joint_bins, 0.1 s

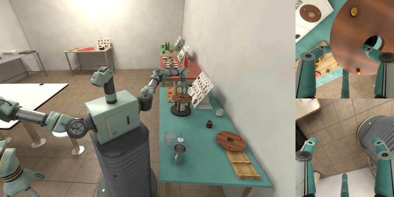R joints 38 133 -48 137 -90 79 80, 171 -470 220, 0 0 -100, 0 100 0, 142, tips 0 -82 147, 71 41 147, -71 41 147. L joints 79 133 -90 60 -111 105 -149, -127 778 160, 2 -1 -100, 73 -68 2, 81, tips 0 56 146, 40 -20 146, -41 -20 146. Torso joints 257. Base. Camera 730 -222 867, -72 48 -50, 58 82 -4

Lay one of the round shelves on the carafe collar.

128 128 128 128 128 128 128 255 128 128 128 128 128 128 128 128 128 129 128 127 128 128 127 128 118 128 128 128 128 128 128 128 128 128 128 128 128 128
